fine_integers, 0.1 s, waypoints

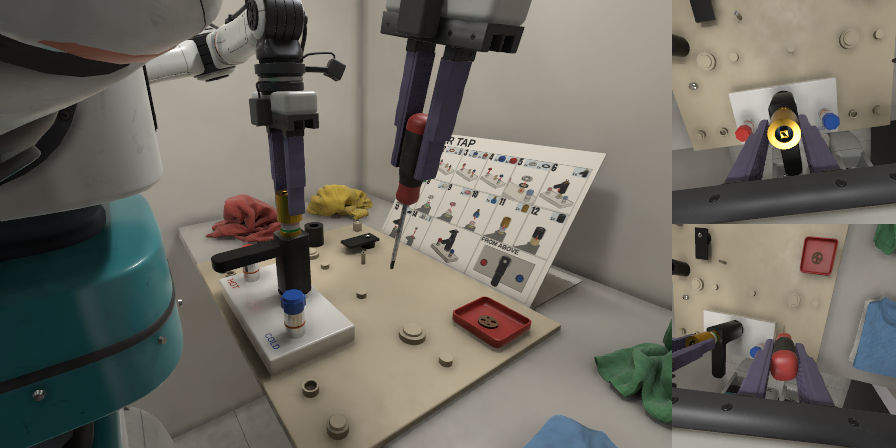R 395 -111 303, 0 21 -98, 0 -98 -21, 29. L 334 98 211, 0 0 -100, 0 -100 0, 41. Base. Camera 117 -397 382, 49 79 -36, 85 -53 -2
39532,-11148,30253,-29281,-32,36,2862,33410,9825,21059,31398,35,-8,4051,0,0,0

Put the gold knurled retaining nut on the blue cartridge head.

39524,-11143,30316,-29206,-146,6,32,33401,9812,20689,31417,9,-31,3051,34,-3,-1
